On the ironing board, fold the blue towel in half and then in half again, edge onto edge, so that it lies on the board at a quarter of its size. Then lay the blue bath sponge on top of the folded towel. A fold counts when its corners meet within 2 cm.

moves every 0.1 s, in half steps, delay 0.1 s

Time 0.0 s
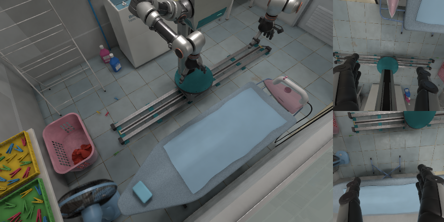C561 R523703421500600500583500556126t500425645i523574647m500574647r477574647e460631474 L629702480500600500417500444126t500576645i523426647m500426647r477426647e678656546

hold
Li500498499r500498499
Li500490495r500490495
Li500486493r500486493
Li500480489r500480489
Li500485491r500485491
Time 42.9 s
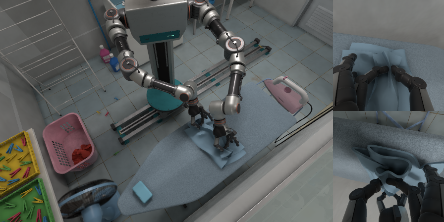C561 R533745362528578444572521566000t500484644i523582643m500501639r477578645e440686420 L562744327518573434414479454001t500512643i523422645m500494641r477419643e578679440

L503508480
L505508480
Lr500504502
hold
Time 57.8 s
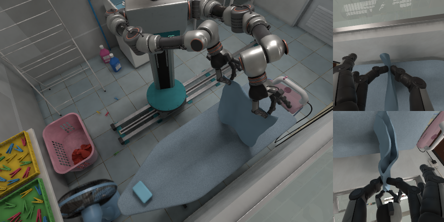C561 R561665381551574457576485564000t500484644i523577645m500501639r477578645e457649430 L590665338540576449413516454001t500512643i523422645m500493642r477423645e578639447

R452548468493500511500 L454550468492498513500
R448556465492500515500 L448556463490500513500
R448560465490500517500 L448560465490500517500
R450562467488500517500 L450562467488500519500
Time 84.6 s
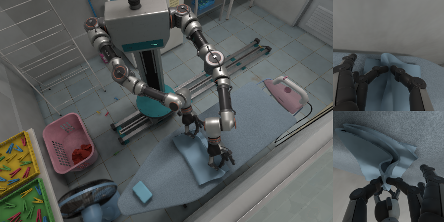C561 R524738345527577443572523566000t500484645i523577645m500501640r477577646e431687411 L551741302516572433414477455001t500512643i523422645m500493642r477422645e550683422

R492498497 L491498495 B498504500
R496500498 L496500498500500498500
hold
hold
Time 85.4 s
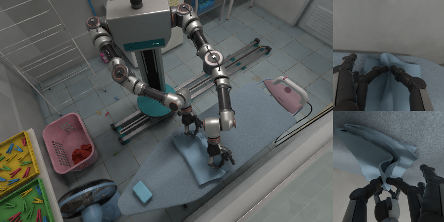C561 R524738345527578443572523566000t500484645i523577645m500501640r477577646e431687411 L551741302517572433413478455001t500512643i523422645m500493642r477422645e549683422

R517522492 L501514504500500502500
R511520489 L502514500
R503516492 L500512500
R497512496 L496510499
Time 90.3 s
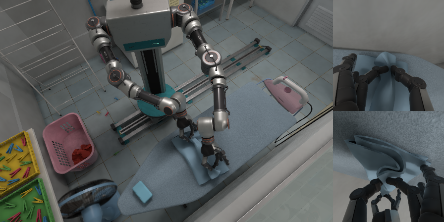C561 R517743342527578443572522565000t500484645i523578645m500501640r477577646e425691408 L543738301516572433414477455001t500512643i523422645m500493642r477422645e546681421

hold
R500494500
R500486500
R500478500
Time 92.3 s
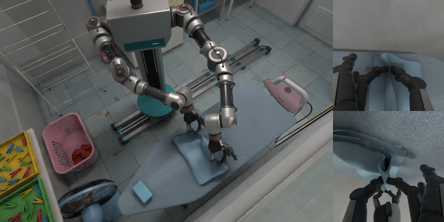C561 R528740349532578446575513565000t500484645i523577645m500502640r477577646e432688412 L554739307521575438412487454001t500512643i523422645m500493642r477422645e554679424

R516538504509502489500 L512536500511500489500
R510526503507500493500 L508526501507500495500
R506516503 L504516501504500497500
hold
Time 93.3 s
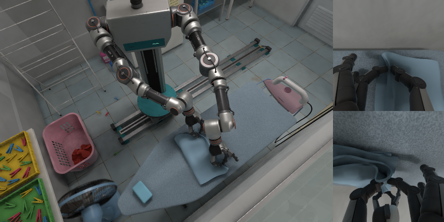C561 R531747350537579451577504564001t500484645i523578645m500502640r477578645e435693415 L557747307527579444412497453001t500512643i523422645m500493642r477422645e544684420

Rt500484500i500516490m500528506r500518489 Lt500521502i500481489m500476505r500480488
Rt500480500i500513491m500532506r500517489 Lt500523502i500484489m500472505r500485490
Ri500512491r500513490 Lt500520501i500488491m500477503r500490492
Rt500491500i500509493m500510500r500507494 L500500500t500510500i500493494m500490500
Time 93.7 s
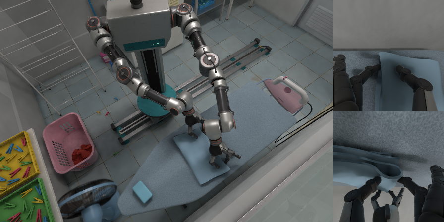C561 R531747350537579451577504564040t500471645i523595635m500528647r477598633e435693415 L557747307527579444412497453039t500529645i523403634m500472647r477402633e544684420

Rm500502500 Lt500503500m500498500
Rr500504496
Rr500504496 Lr500499499
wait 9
L502500498
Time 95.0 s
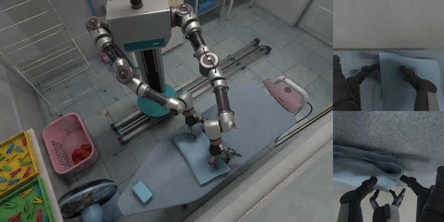C561 R531747350537579451577504564051t500465645i523602629m500533647r477599632e435693415 L557747307527579444412497453050t500535645i523398629m500467647r477397629e544684420

hold
hold
hold
R494500511 L500496502
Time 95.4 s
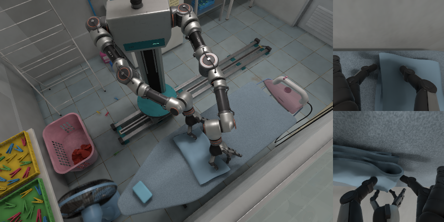C561 R531747350537579451577504564051t500465645i523602629m500533647r477599632e435693415 L557747306527579444412497453050t500535645i523398629m500467647r477397629e543684420

R487500521 L499488504
R485500524 L501480504
R485500522 L503474504
R484502514502500500500 L503472506
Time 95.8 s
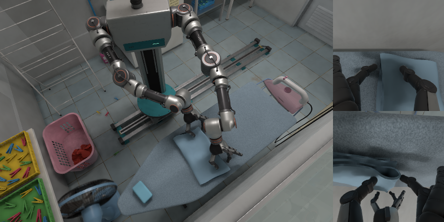C561 R529747354537578451577504564051t500465645i523602629m500533647r477599632e430695412 L557744307527579444412497453050t500535645i523398629m500467647r477397629e546682421

R488502502 L505474507
R488500496 L503474506
R489500494 L503476506
R491500493 L503480504
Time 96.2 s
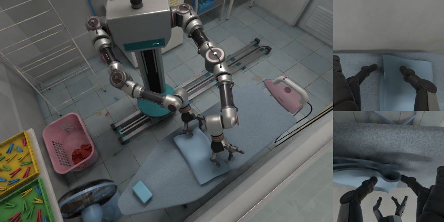C561 R526747355537579451577503564051t500465645i523602629m500533647r477599632e426696410 L558738309527579444412497453050t500535645i523398629m500467647r477397629e550678422

R491500493 L501484504
R493500495 L502490502
R496500498 L502494500
L500496500
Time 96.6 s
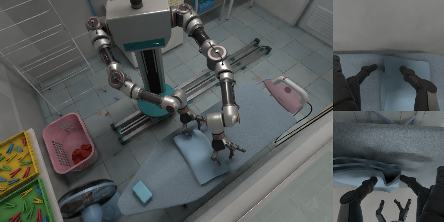C561 R524747353537579451577503564051t500465645i523602629m500533647r477599632e424696409 L559735309527579444412497453050t500535645i523398629m500467647r477397629e553676423

hold
R505498505
R513496508
R517494510
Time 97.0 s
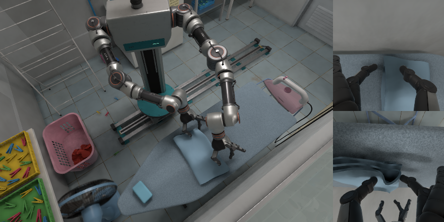C561 R525747354537579451577503564051t500465645i523602629m500533647r477599632e424696409 L559734309527579444412497453050t500535645i523398629m500467647r477397629e553676423

R517492512
R511494507
hold
hold
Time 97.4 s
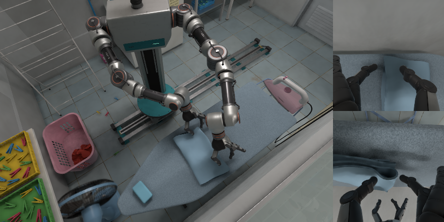C561 R528745356537579451577503564051t500465645i523602629m500533647r477599632e427695410 L559734309527579444412497453050t500535645i523398629m500467647r477397629e553676423

hold
hold
R500504500499500508500
R502508500498500518500
R502510500497502522500
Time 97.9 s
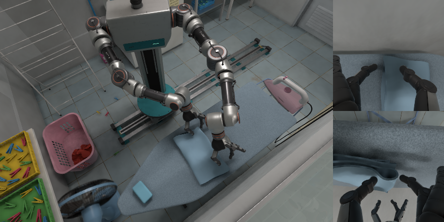C561 R528746356534580451576507564051t500465645i523602629m500533647r477599632e428694411 L558734309527579444412497453050t500535645i523398629m500467647r477397629e553676423

R502510500495502520500
R496510498498500512500
R491506495499500504500
R485502492
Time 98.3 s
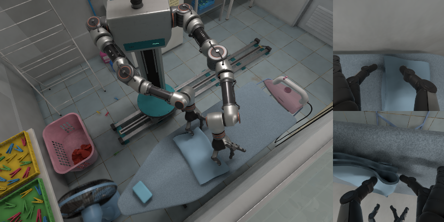C561 R527748355524583449575517564051t500465645i523602629m500533647r477599632e436691415 L559734309527579444412497453050t500535645i523398629m500467647r477397629e553676423

R485500494
R487500494
R485500494
R487500494
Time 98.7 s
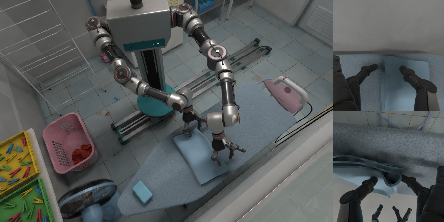C561 R524748354524582449575517563051t500465645i523602629m500533647r477599632e432692413 L558734309527579444412497453050t500535645i523398629m500467647r477397629e553676423

R489500494
hold
R500500500
R507500505
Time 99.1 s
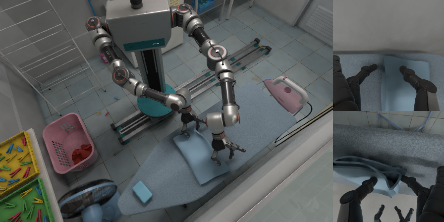C561 R522748353524583449575517563051t500465645i523602629m500533647r477599632e430692411 L559734309527579444412497453050t500535645i523398629m500467647r477397629e553676423

R515498510
R519492512
R520486515
R517480512501500492500
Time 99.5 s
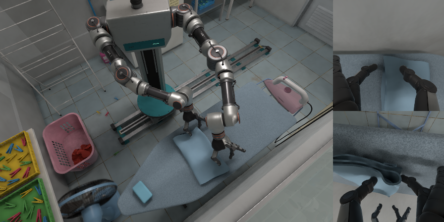C561 R525747355524583449575517563051t500465645i523602629m500533647r477599632e432692413 L559734309527579444412497453050t500535645i523398629m500467647r477397629e553676423

R509478505502500484500
R502486500502498488500
hold
R500500500
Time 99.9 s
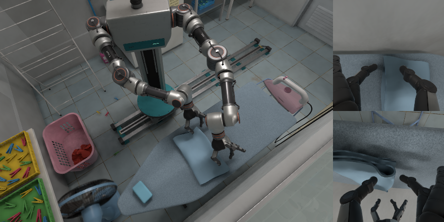C561 R527743357531581450576511564051t500465645i523602629m500533647r477599632e430691411 L558734309527579444412497453050t500535645i523398629m500467647r477397629e553676423

hold
R500498502t500497500m500503500 Lt500503500m500498500
R497488506t500495500m500505500 L498494504t500508500m500492500
R495476509 L495486507t500514500m500487500
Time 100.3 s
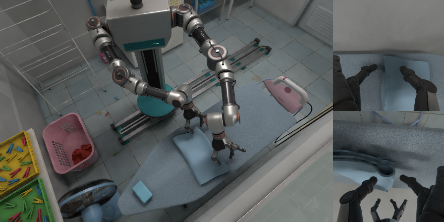C561 R527743357531581450576511564053t500464645i523602629m500535647r477599632e430691411 L559734309527579444412497453052t500536645i523398629m500466647r477397629e553676423

R490460517 L490476513t500517500m500483500
R481450522m500501500 L482472518
R455452520504502499500 L476476517502494500500
R427458517 L470482514504490502500
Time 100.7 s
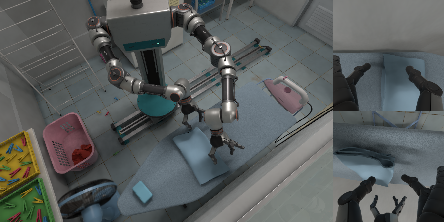C561 R524734361531581450576511564060t500461645i523602629m500538647r477599632e425688408 L556729312527578444412497453084t500551645i523398629m500449647r477397629e557672425

R408468510506500499500 L466490512506490503500
R402476508508500501500 L466492510508488503500
R402478508506500501500 L466494512508488503500
R402476508506500501500 L466494514508488503500
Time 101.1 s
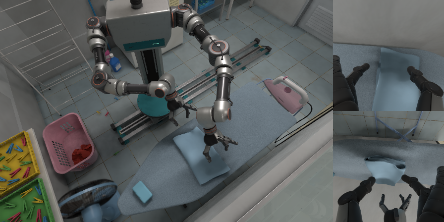C561 R504727363532582453576508564060t500460645i523602629m500538647r477599632e406687401 L548727315530581450417497445088t500553645i523398629m500448647r477397629e554668424

R400476507508500501500 L464494513508488503500
R400476507508502499500 L464492512506488503500
R400478507506502499500 L464492512506488503500
R400478507506500501500 L464494512508486503500
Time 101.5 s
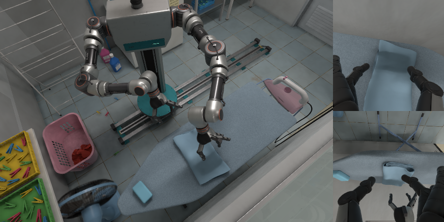C561 R482721365532584456577504564060t500460645i523602629m500538647r477599632e384687399 L541725318532584456422498438088t500553645i523398629m500448647r477397629e549666422

R402476508508500501500 L464496512508488503500
R402478508 L466494512506488503500
R412480507506502501500 L468494510506488503500
R425484506506502501500 L472496511506490503500
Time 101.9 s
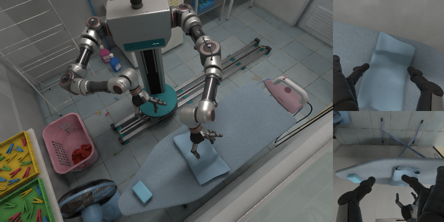C561 R461716367532585459577502564060t500460645i523602629m500538647r477599632e364686401 L533724321534587464429499430088t500553645i523398629m500448647r477397629e543665420

R441486502504500501500 L479498507504494502500
R457490503504500501500 L485498504502496502500
R478496501 L494498503502498500500
hold
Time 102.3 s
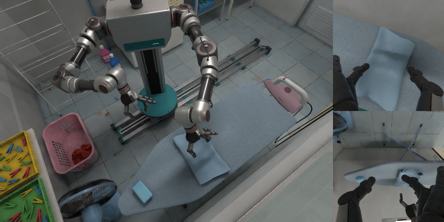C561 R449714368532586461577500564060t500460645i523602629m500538647r477599632e352686405 L529723322534588467432499427088t500553645i523398629m500448647r477397629e539665419

R500500500
hold
B501499500
B503495499
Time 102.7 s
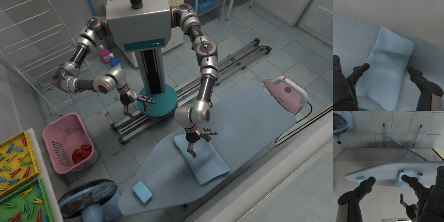C561 R449714368532587462577500564060t500460645i523602629m500538647r477599632e351686405 L529723323534588468432500427088t500553645i523398629m500448647r477397629e539664418

B507486499
B512476498
B517466497
B521458495
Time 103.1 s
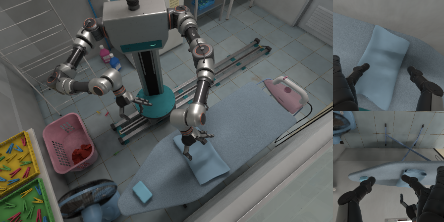C561 R442713364531587461577500563060t500460645i523602629m500538647r477599632e346686401 L522723318534588467431499427088t500553645i523398629m500448647r477397629e533664414

L494502497 B524451495
B527447495
B529444495
B529443494
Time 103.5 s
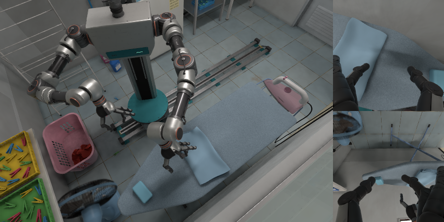C561 R418713350531587461578500562060t500460645i523602629m500538647r477599632e325686390 L497723302534588467430500428088t500553645i523398629m500448647r477397629e512664400

B530444494
B529446494
B527449495
B524455496
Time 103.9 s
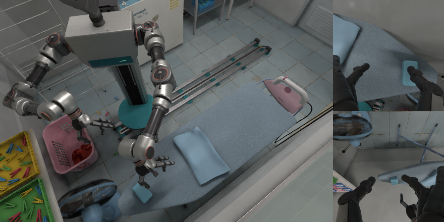C561 R392714334531587460580500561060t500460645i523602629m500538647r477599632e299686376 L470724285533588467429500430088t500553645i523398629m500448647r477397629e487664383

B520463496
B516471497
B511480498
R504498502 B506489499
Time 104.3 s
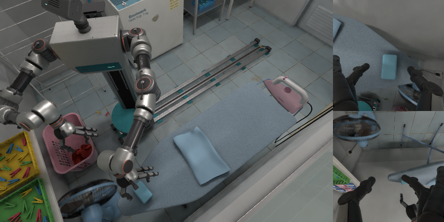C561 R375714324530587460580499560060t500460645i523602629m500538647r477599632e281686366 L453724274533588466428500430088t500553645i523398629m500448647r477397629e469664371

hold
hold
hold
hold
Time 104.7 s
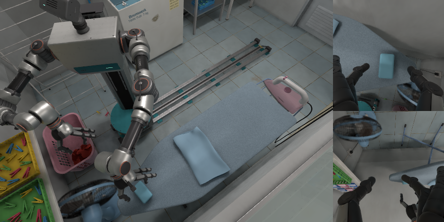C561 R374713323530587460580500560060t500460645i523602629m500538647r477599632e279686365 L452723274533588466428500430088t500553645i523398629m500448647r477397629e466664369

hold
L500518500 B500500500
L505538505
L509556507502500502500
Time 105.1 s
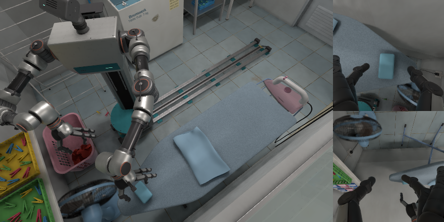C561 R374714323530587460580500560060t500460645i523602629m500538647r477599632e279686365 L452726274533588466428500431088t500553645i523398629m500448647r477397629e467665369

L507568507
L503576504502500502500
L501574504
L500562502
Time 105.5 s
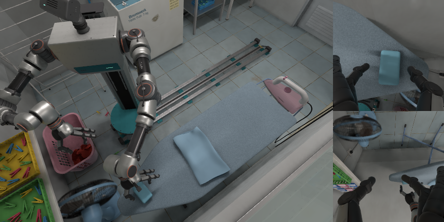C561 R374714323530587460580500560060t500460645i523602629m500538647r477599632e279686365 L453742275532589467428500430088t500553645i523398629m500448647r477397629e468673369

L500548500500500500500
L500532500
L502520500
L500508500
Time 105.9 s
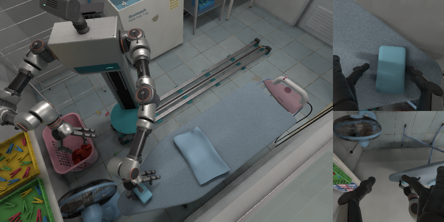C561 R374714323530587460580500560060t500460645i523602629m500538647r477599632e279686365 L453751275532589468428500430088t500553645i523398629m500448647r477397629e466679369

hold
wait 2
Lt500492500m500505500
Lt500487500m500510500
Lt500488500m500511500
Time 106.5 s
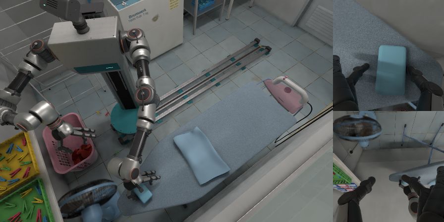C561 R374714323530587460580500560060t500460645i523602629m500538647r477599632e279686365 L453752275532589467428500430086t500552645i523398629m500449647r477397629e466679369

Lm500511500
Lt500496500m500511500
Lt500496500m500505500
Lt500496500m500505500
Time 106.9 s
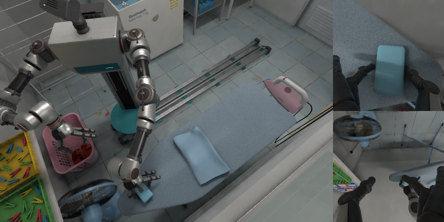C561 R374714323530587460580500560060t500460645i523602629m500538647r477599632e279686365 L453752275532589467428500430062t500542645i523398629m500462647r477397629e466679369

Lt500495500
Lt500495500
Lt500493499i500501501m500511498r500501501
Lt500482496i500505505m500528491r500505505
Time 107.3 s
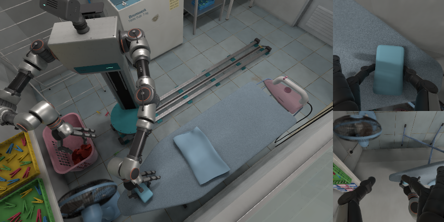C561 R374714323530587460580500560060t500460645i523602629m500538647r477599632e279686365 L453752275532589467428500430054t500537645i523398629m500466647r477397629e466679369

Lt500475493i500506505m500537486r500506505
Lt500481495i500506505m500524492r500506505
Lt500489498i500506505m500509499r500506505
Lt500495500i500506505m500502502r500506505
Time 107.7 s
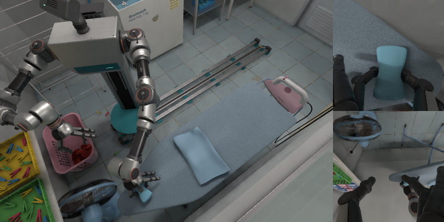C561 R374714323530587460580500560060t500460645i523602629m500538647r477599632e279686365 L453752275532589467428500430017t500524642i523402633m500489641r477402633e466679369

Lt500497501i500507505m500501502r500507505
Lt500498501i500505503m500501501r500504503
Lt500498501i500501500m500502500r500501500
Lt500498500i500500499m500502499r500498499
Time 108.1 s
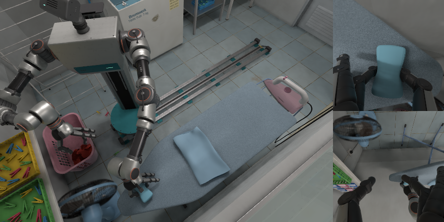C561 R374714323530587460580500560060t500460645i523602629m500538647r477599632e279686365 L453752275532589467428500430023t500524644i523411640m500483646r477410639e466679369

Lm500502499r500496497
Li500499499r500493495
L502496502t500498500i500496498m500503500r500493495
L504484502i500495497m500503500r500494495
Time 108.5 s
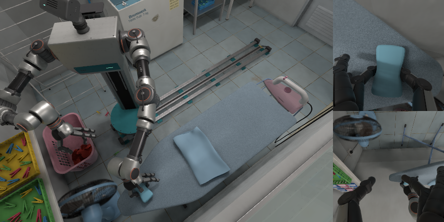C561 R374714323530587460580500560060t500460645i523602629m500538647r477599632e279686365 L453752275532589467428500430026t500524645i523411639m500480646r477408638e466679369

L508466503i500495496r500496496
L509448505t500498500i500496497m500503499r500496497
L519436512i500496497
L537428523i500497498r500495496
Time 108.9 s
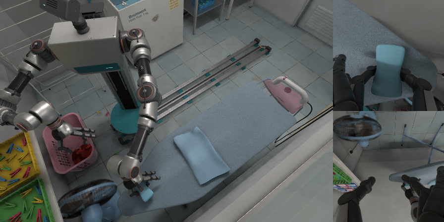C561 R374714323530587460580500560060t500460645i523602629m500538647r477599632e279686365 L455745276532589467428500430028t500525645i523405635m500479647r477405635e470675369

L556436535502500500500i500498498
L573458544504500502500i500498498
L582478549505500505500r500498498
L586492551505500505500
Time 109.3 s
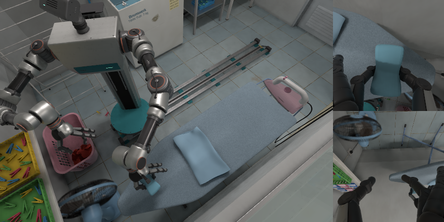C561 R374714323530587460580500560060t500460645i523602629m500538647r477599632e279686365 L466732283531589468428500430028t500525645i523402632m500479647r477400632e486666375

L588498554505500505500
L588500554i500499500
L586500551504500502500
L586500551505500505500
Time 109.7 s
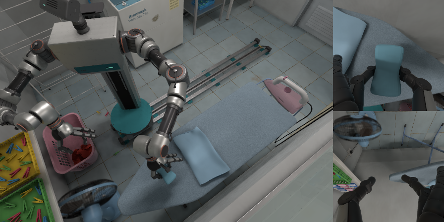C561 R374714323530587460580500560060t500460645i523602629m500538647r477599632e279686365 L483730294529591470428500431028t500525645i523401631m500479647r477401633e504665387

L586500551505498505500i500500499
L586502551506498503500
L586504551506500503500
L586510551503500504500e547502560
